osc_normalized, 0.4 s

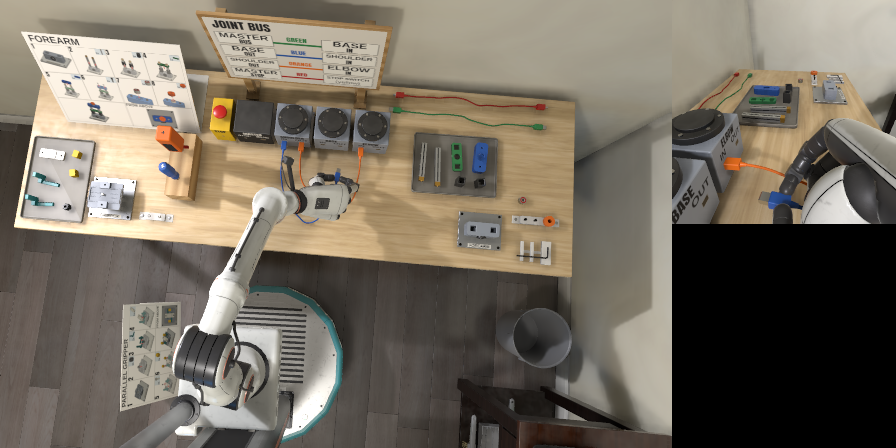R 643 -262 853, 55 -12 -83, -21 -98 1, 1, tips 24 50 154, 26 81 157, 9 64 89, -15 61 79, -31 60 72. Base. Camera 319 -272 2205, 14 1 -99, 5 -100 0

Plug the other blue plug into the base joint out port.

[0.066, 0.013, -0.059, -0.002, 0.024, 0.088, 1.00, 0.000, 0.000, 0.000, 0.000, 0.000, 0.000, 0.000, 0.000, 0.000, 0.000, 0.000, 0.000, 0.000, 0.000, 0.000, 0.000, 0.000, 0.000]
